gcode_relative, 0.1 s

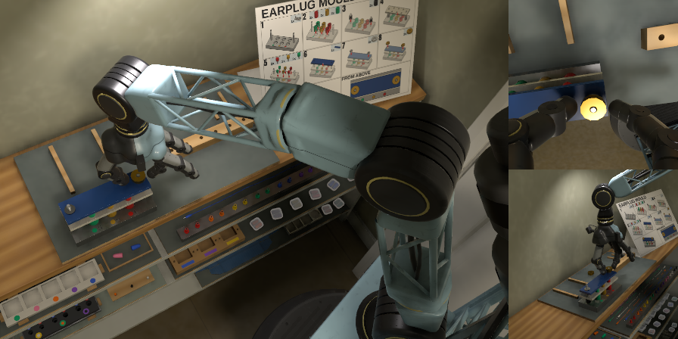R 642 178 109, 0 0 -100, -48 -88 0, 36, tips 0 -31 176, 30 112 167, 0 28 178, -30 109 169. Camera 187 508 1108, 25 -44 -86, -74 -66 12

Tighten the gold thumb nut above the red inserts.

G91 G1 X0.0 Y0.0 Z0.0 A0.0 B0.0 C2.0 S36.5
M100 (index) 0.0 0.7 -0.9
M100 (middle) 0.0 1.0 -0.2
M100 (ring) 0.0 3.7 -2.7
